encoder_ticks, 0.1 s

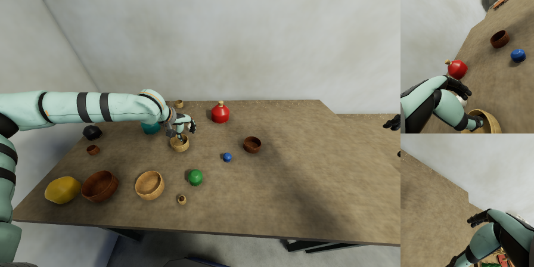R joints 121 104 -89 124 -128 95 -140, 478 -355 200, 0 1 -100, 93 -38 0, 81, tips 13 -10 103, 18 89 104, 3 89 105. L joints 100 76 -86 117 86 -54 60, 538 160 69, 2 -2 -100, -87 49 -3, 43, tips 13 -12 105, 20 -68 106, 6 -68 106. Torso joints 174. Base. Head 12 32. Camera 193 18 433, 69 18 -70, 20 -98 -5
3420,3233,1037,3457,591,3128,455,81,13,-10,103,18,89,104,3,89,105,3189,2911,1065,3381,3022,1429,2731,43,13,-12,105,20,-68,106,6,-68,106,174,0,0,2048,2185,2415

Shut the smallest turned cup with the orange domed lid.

3420,3234,1037,3457,591,3128,454,81,13,-10,103,18,89,104,3,89,105,3186,2859,1071,3235,3099,1444,2602,46,13,-10,105,20,-69,106,6,-69,106,174,0,0,2048,2186,2416
